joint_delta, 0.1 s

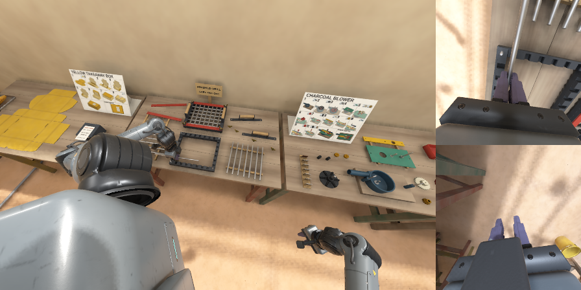R joints 58 11 -79 43 -69 -24 115, 554 -129 875, 0 -1 -100, 0 -100 1, 24. L joints -54 29 41 112 -75 -39 28, 93 508 901, 0 0 -100, 52 85 0, 9. Torso joints 589. Base. Head 68 60. Camera 185 62 1706, 19 46 -87, 93 -37 0

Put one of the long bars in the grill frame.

R500500500499501500500500 L526579420517512501607491 B500500500
